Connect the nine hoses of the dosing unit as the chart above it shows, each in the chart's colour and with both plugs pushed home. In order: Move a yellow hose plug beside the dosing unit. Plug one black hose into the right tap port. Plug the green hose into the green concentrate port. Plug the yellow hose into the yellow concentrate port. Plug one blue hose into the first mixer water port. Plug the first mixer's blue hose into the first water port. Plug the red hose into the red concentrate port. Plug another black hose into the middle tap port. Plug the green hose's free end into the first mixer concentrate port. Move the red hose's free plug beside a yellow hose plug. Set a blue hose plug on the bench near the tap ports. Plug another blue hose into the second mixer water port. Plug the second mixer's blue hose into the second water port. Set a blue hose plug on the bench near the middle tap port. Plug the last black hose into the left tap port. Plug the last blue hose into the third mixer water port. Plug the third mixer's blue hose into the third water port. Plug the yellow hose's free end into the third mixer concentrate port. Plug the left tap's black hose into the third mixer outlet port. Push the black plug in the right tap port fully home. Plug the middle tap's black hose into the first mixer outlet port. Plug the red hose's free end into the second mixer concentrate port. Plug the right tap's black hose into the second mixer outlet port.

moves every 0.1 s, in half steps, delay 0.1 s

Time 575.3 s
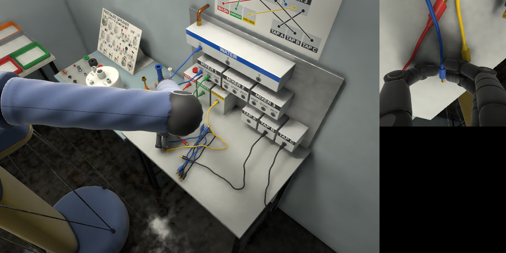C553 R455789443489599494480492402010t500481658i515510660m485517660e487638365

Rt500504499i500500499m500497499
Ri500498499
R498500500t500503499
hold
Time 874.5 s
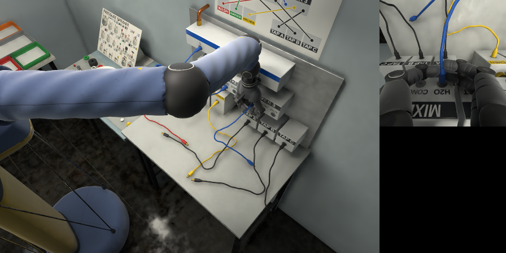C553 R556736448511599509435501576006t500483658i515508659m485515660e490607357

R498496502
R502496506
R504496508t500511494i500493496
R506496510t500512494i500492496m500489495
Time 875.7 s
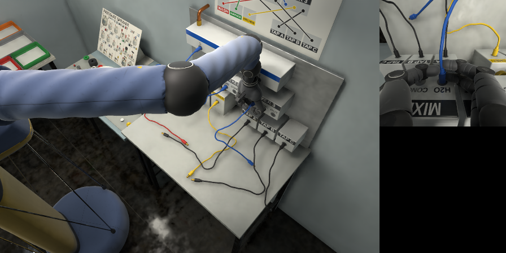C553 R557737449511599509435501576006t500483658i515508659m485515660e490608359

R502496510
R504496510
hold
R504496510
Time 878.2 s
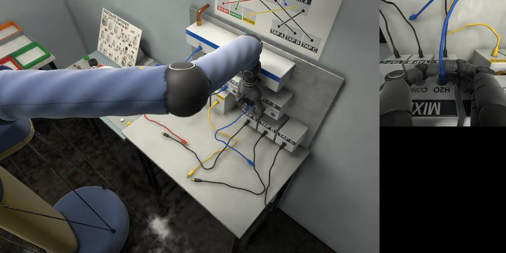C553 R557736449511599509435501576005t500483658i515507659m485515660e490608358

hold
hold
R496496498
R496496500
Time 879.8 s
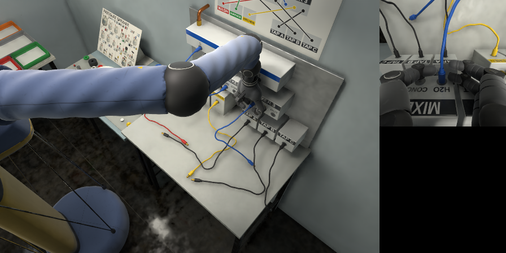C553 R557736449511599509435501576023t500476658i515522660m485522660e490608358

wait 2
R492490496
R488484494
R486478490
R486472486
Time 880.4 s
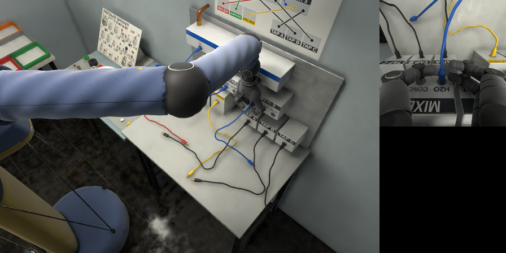C553 R555735448511599509435501576022t500477659i515522660m485522660e490607357

R486470482
R486474480
R488480484
R490482490
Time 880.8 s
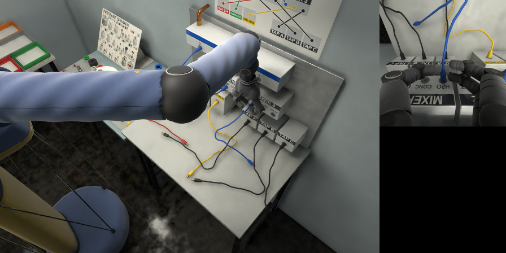C553 R553730444511599509435501576022t500477659i515522660m485522660e490604351

R494488496
hold
hold
hold
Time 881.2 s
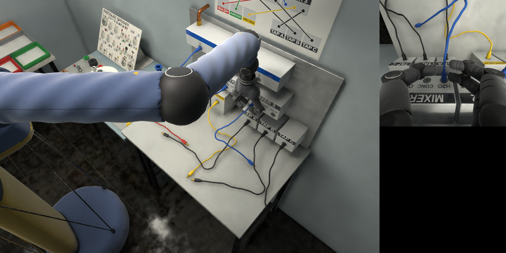C553 R552728443511599509435501576022t500477659i515522660m485522660e490604349

R496494492500504500500t500499500i500501500m500501500
R496490484500508502500
R499488474500514502500
R501488466498518504500
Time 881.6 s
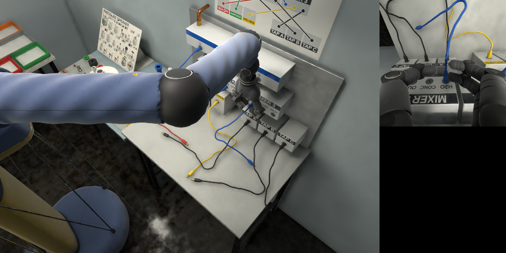C553 R552728441511599508438500578024t500476659i515522660m485522660e489603348

R503490458496522506500
R503490458496526506500
R501496458496528508500e500502502
R499504464496528508500
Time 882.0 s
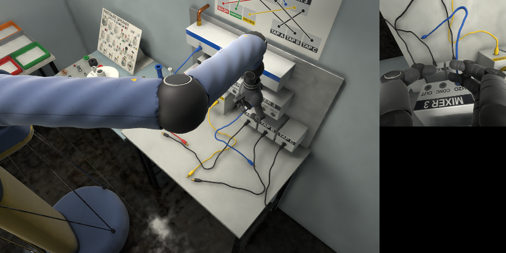C553 R554726432508600505453499588024t500476659i515523660m485523660e489604344

R497510468494526510500
R497514472494526510500
R498514478496528510500
R498516478496528510500
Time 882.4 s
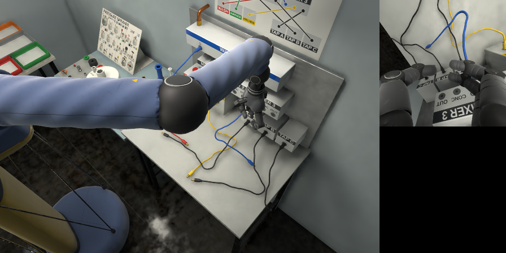C553 R554729426501600501471500596024t500476659i515523660m485523660e489605344

R496518478496526512500
R496518480498526512500
R496520482498526512500
R496520480498526512500
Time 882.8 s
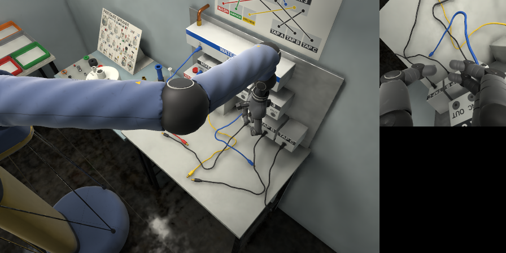C553 R554734421492600500491500600024t500476659i515523660m485523660e489609347

R496520482500526510500
R494522480500528510500
R494524482500528512500e503520526
R494526484502526514500e503514530
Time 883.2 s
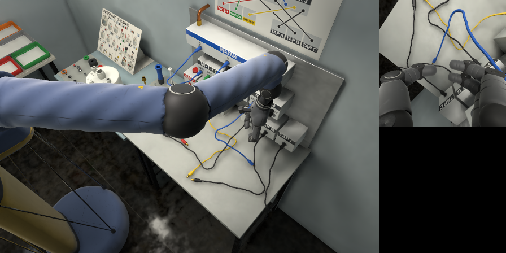C553 R553739418484599502511500599024t500476659i515523660m485523660e489614348

R494528486504526512500
R494534484504526512500
R492542488504524512500
R490548492504524512500
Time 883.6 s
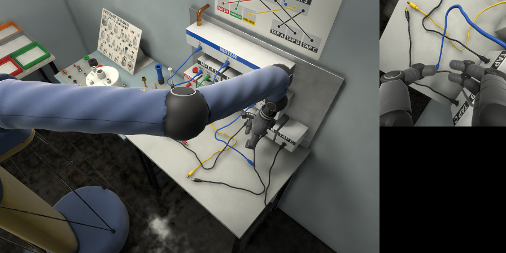C553 R552747414475597508530500595024t500476659i515523660m485523660e489618349

R488552496504522512500
R486554498506520512500e495554538
R486556500506518512500
R488554498506518510500
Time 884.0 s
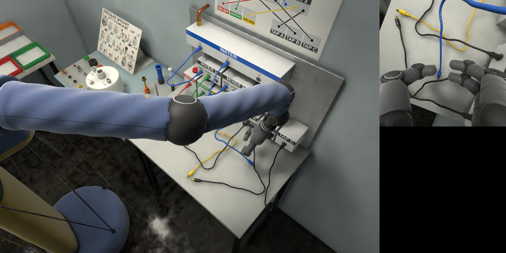C553 R551758414468593516544500590024t500476659i515523660m485523660e489628352

R486550498506516508500
R490538496506514506500
R490528498504510504500
R490520498502506502500
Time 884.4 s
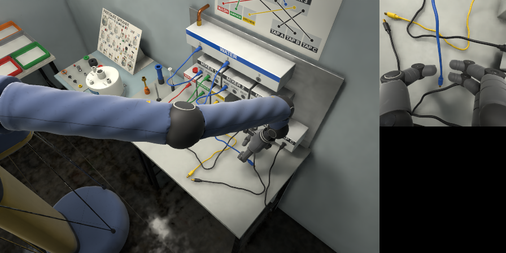C553 R549769414464591523554500584024t500476659i515523660m485523660e487637356

R492506502502504500500
R494500500500502500500
hold
R494496500
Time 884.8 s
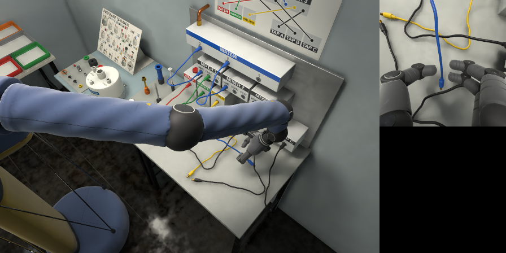C553 R549771414464590524556500583024t500476659i515523660m485523660e486640356

hold
hold
R492500500
R490504502
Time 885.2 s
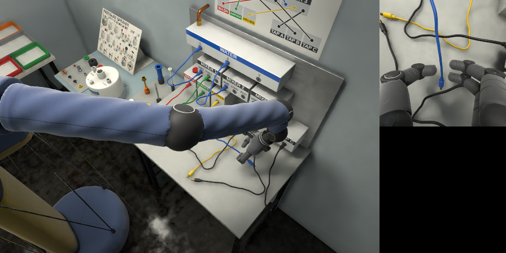C553 R549771414464590524556500583024t500476659i515523660m485523660e486640356

R490506502
R490506504
R490506502
R490506502
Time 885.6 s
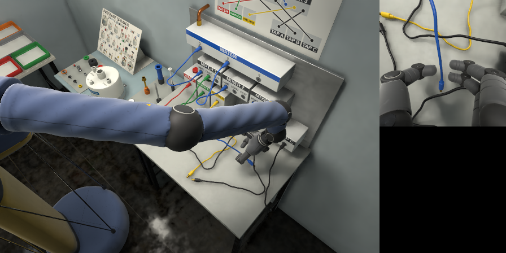C553 R548773415464590524556500583024t500476659i515523660m485523660e486641356

R490506502
R490506502
R490508500
R492508500
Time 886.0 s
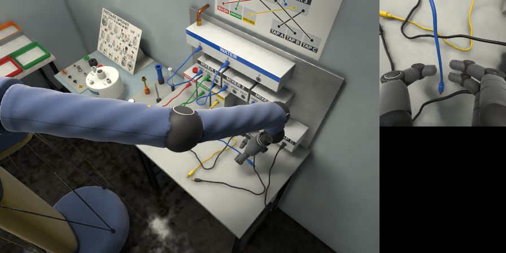C553 R547775415464590524556500583024t500476659i515523660m485523660e486642356

R492508500
R496508500
R498508498m500500499
R500506498
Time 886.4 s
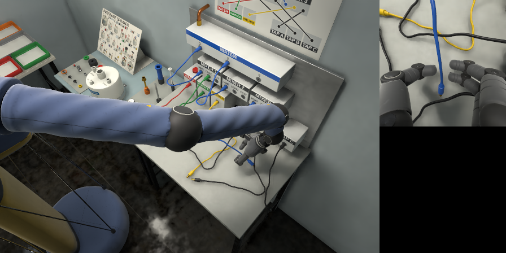C553 R547778415464590524556500583024t500476659i515523660m485523660e485644358

R500506496
R500506496
R500504494
R500504492e495520548
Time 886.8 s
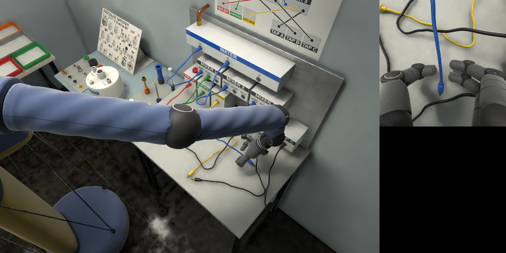C553 R548780415464590524556499583024t500476659i515523660m485523660e485646361

R500504492m500499500e495522552
R500504494e493524554
R500506492e493526552
R498504492m500498501
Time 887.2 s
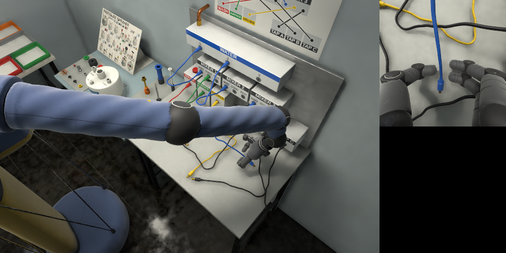C553 R550781414465590524555499583025t500476659i515523660m485523660e484647365

R498504490
R498504492
R498506492
R496506490
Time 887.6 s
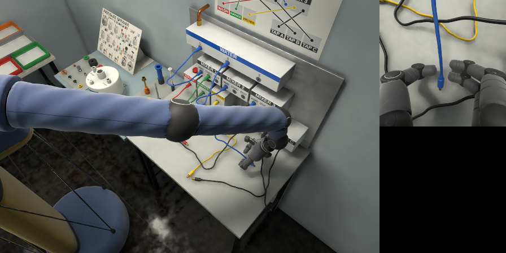C553 R552782413465590524555499583024t500476659i515523660m485522661e484649369

R496504492
R496504492m500500499
R498504492
R498504492498502502500
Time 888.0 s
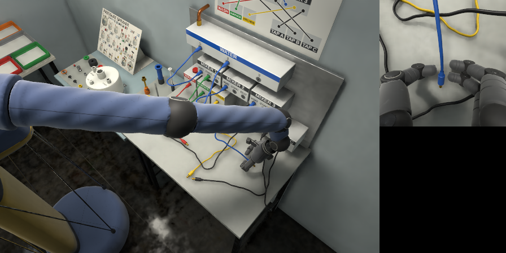C553 R554784411465590524555499583024t500476659i515523660m485522660e483652374

R498502494
R498500496
R498500496m500501500
R498500492
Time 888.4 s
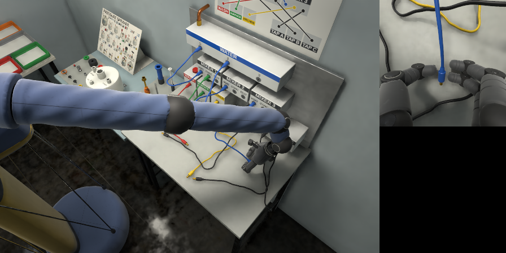C553 R555785410464590524556500583024t500476659i515523660m485521660e481655379

hold
hold
Rm500501501
hold
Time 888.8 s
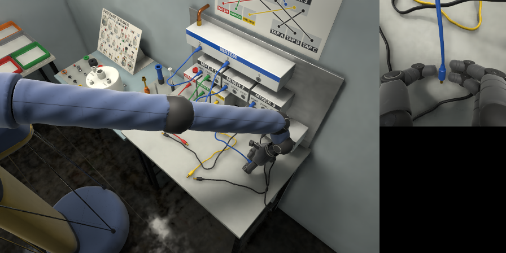C553 R556786409464590524556500583024t500476659i515523660m485522660e480656381

R490496500
R488500500m500501500
R488502500
hold
hold
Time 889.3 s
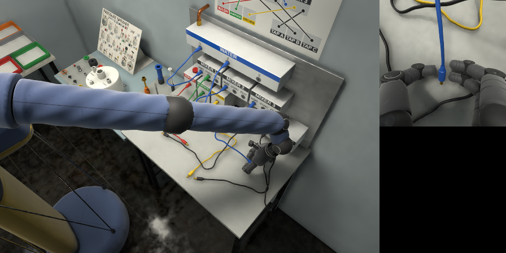C553 R556787410464590524556500583024t500476659i515523660m485523660e480657381

R490496498
hold
Rt500504500i500496500m500496500
Rt500505500i500495500m500495500
Rt500505500i500495500m500495500
Rt500504500i500495500m500495500
Rt500503500i500495500m500495500
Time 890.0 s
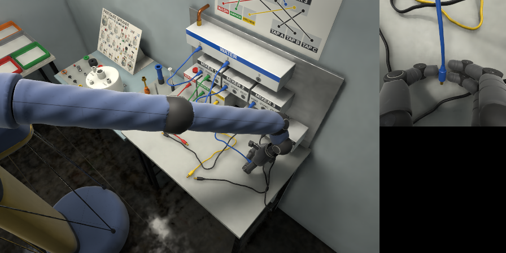C553 R556787409464590524556500583016t500480659i515518660m485519660e480657381

Rt500503500i500495500m500495500
Rt500498500i500495500m500500499
Rt500500499i500499500m500499499
Rt500502498i500499499m500497498
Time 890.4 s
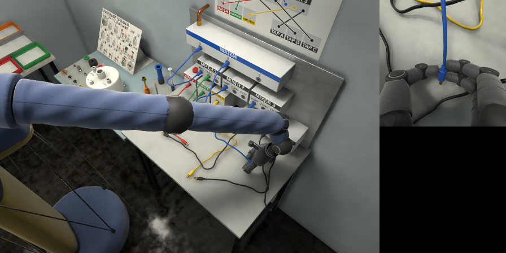C553 R556787409464590524556500583011t500482660i515514660m485516661e480657381

Rt500505497i500498498m500495498
hold
hold
hold
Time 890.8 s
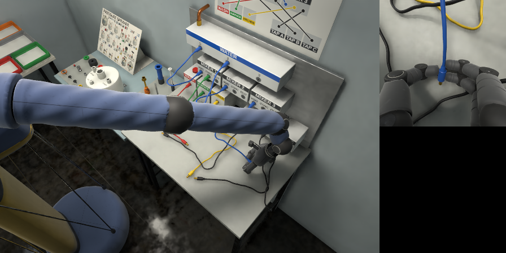C553 R556787409464590524556500583009t500482658i515513659m485515660e480657381

hold
R488492502t500505498i500497499
R486488504t500507497i500495498m500494498e496510508
R482484506t500508496m500493497
R480482506
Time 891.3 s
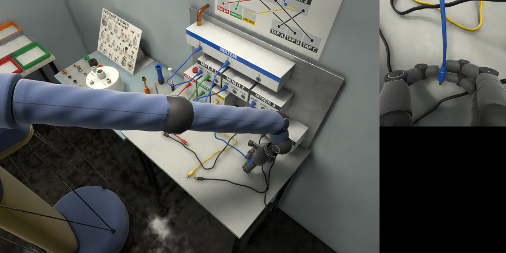C553 R555786410464590524556500583009t500482658i515513659m485515660e480657381

R478478504i500495498e506488486
R478478504e510482476
R478476506e509478472
R478476506e510480476
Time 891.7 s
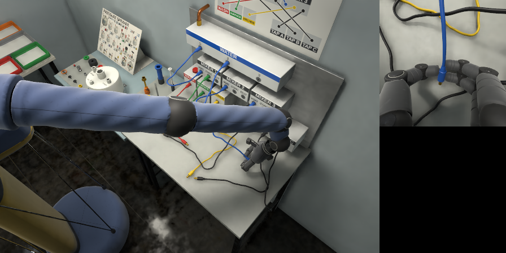C553 R553784411464590524556500583008t500483658i515512659m485514660e482653375

R478476506
R480478506
R482478506
R482480506
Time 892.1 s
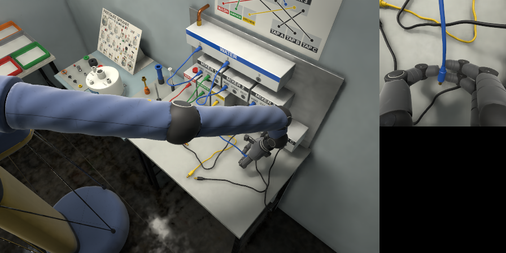C553 R550780413464590524556500583008t500483658i515512659m485514660e485647365

R484482504
R486486504
hold
hold
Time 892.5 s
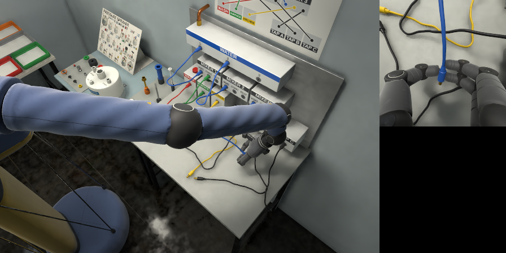C553 R549777414464590524556500583008t500483658i515512659m485514660e486644360

hold
hold
hold
R490496496
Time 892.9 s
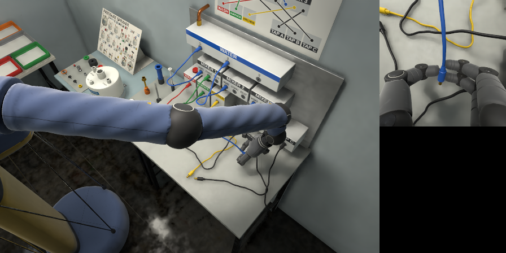C553 R549777414464590524556500583008t500483658i515512659m485514660e485644360

hold
hold
hold
hold
R494490500500496498500
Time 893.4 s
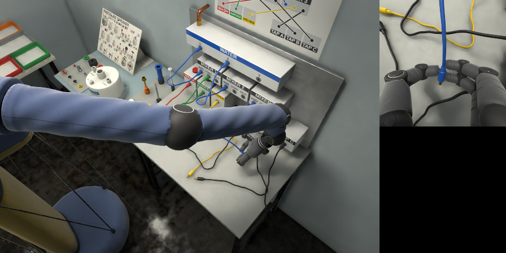C553 R548777414464590524556500583008t500483658i515512659m485514660e486644359

R492480500498492496500
R492470500496488494500
R492462498494486492500
R492450494494482488500
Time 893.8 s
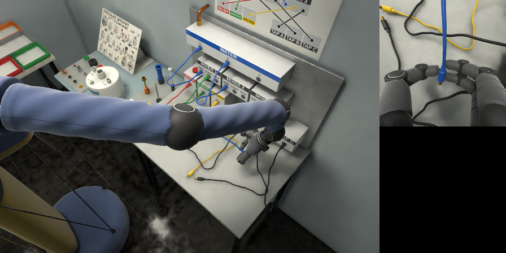C553 R548773414466592520550500586008t500483658i515512659m485514660e486641357

R490442492494478488500
R492438494494476486500
R492440500494474486500
R494442500494474488500
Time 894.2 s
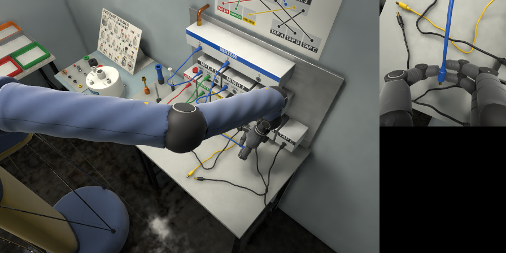C553 R547762413473596511536499593008t500483658i515512659m485514660e488630348

R496444502496474488500
R496444500496474488500
R494446500496474488500e504460496
R494446502498474488500
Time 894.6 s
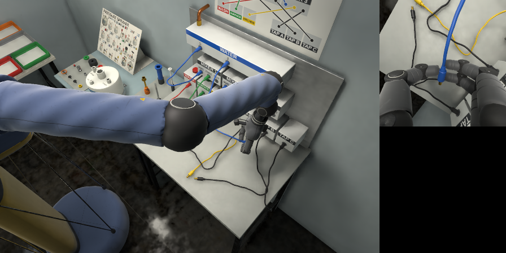C553 R547750413480598504517500599008t500483658i515512659m485514660e488621343

R496446502498474490500
R498448502500474490500
R496454504500474490500
R496454504500474490500
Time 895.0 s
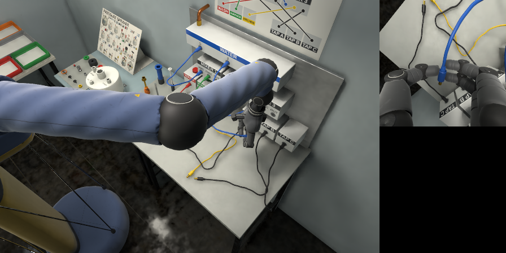C553 R547740413488599500498500600008t500483658i515512659m485514660e488612339

R498452504500472492500
R496452504500472492500
R496452506502474490500
R494452508502474490500e498474486
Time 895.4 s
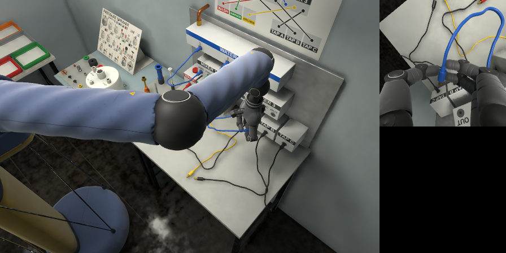C553 R547731414495600499478500597008t500483658i515512660m485514660e488606336

R494452508502472492500
R496450514504472492500
R494454516504474494500
R496448522504474494500
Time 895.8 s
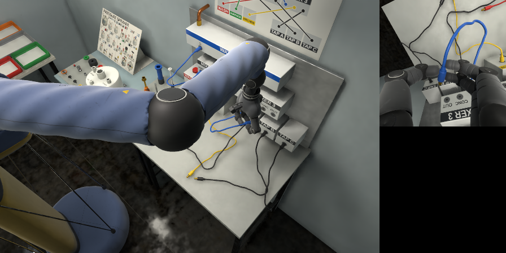C553 R547721416502600501459500591008t500483658i515512660m485514660e487600331

R495450526504472492500
R495450530504472494500e498476504
R491452534504472496500
R493450538502474496500
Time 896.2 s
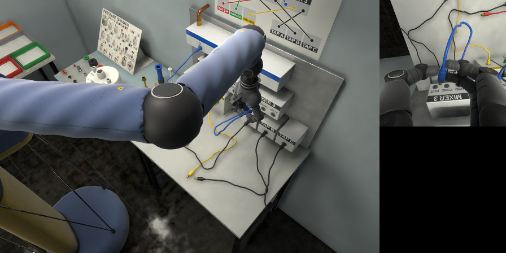C553 R547712422506600504441500581008t500483658i515512660m485514660e486595330

R495452542502476496500
R497460546502478498500
R501464550504478498500
R507474552502482498500
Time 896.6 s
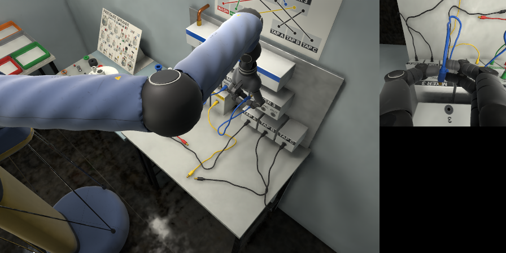C553 R546703431507599507428500569008t500483658i515512660m485514660e486591333

R511484552502488498500
R515492546500492500500
R517494536500496500500
R514496524e505500536
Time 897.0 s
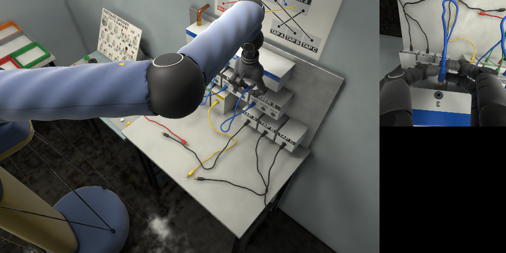C553 R550701441507599509422500563008t500483658i515512660m485514660e488590342

R510496514
R504494506
hold
hold
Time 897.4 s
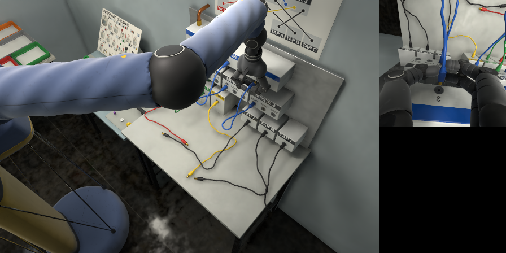C553 R552700444507599509422500563008t500483658i515512660m485514660e488589347

hold
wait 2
R498496502
R500496502
hold
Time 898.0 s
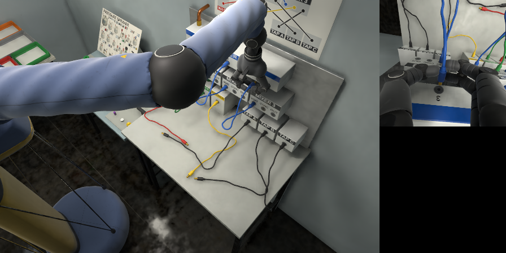C553 R552700444507599509422500563008t500483658i515512660m485514660e488589347

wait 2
R496496502
R498496504
R502496508
R504498510
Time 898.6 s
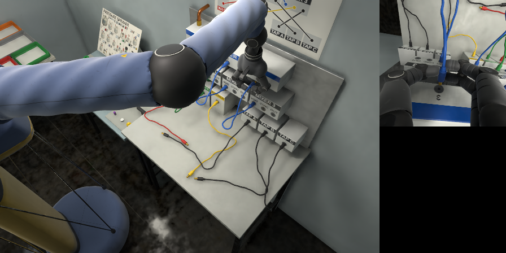C553 R553700445507599509422500563008t500483658i515512660m485514660e488589348

R504498510
R502496506
R500496502
hold
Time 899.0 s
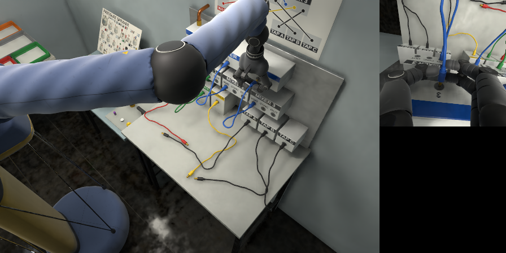C553 R554701447507599509422500563008t500483658i515512660m485514660e488589351

hold
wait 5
R498496500
R500496502
R500496504
